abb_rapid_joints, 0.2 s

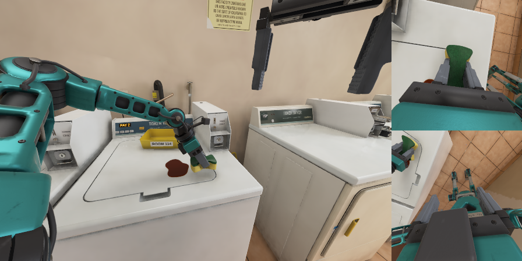R joints 135 1 -81 64 -51 115 -104, 345 37 1268, 0 0 -100, 0 -100 0, 94. L joints -37 126 27 107 -57 39 -19, 494 264 977, 36 -35 -87, -70 -71 0, 34. Torso joints 156. Camera 117 51 1269, 78 52 -36, 55 -83 0
T_ROB_R: MoveAbsJ [134.6,1.3,-80.8,63.8,-50.7,115.0,-104.4], vmax, fine, tool0;
T_ROB_R: g_MoveTo 94.0;
T_ROB_L: MoveAbsJ [-37.1,125.7,26.7,107.2,-56.7,38.9,-18.5], vmax, fine, tool0;
T_ROB_L: g_MoveTo 34.2;
Set_torso [155.9];

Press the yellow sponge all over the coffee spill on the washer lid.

T_ROB_R: MoveAbsJ [134.8,1.1,-80.8,63.4,-50.7,115.3,-104.6], vmax, fine, tool0;
T_ROB_L: MoveAbsJ [-31.6,117.0,23.2,108.5,-59.7,44.3,-22.5], vmax, fine, tool0;
T_ROB_L: g_MoveTo 27.3;
Set_torso [154.3];
